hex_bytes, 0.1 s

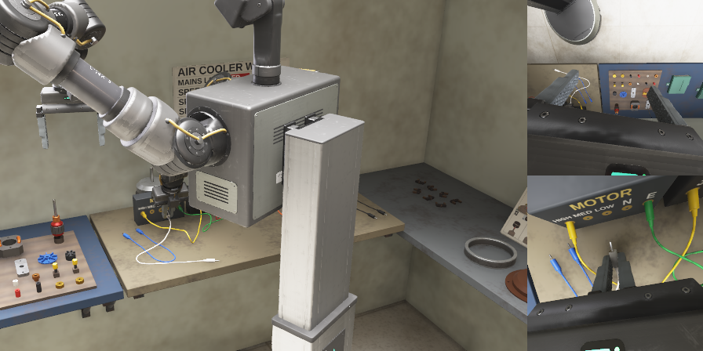R -299 901 1784, -18 92 36, 89 0 45, 11. L -415 463 1267, 0 100 0, -97 0 -22, 110. Base. Camera 969, 1 39 92, 100 -2 0

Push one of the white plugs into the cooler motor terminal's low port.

82A80B8317F773C7FDEFE800800800800800800000800800800
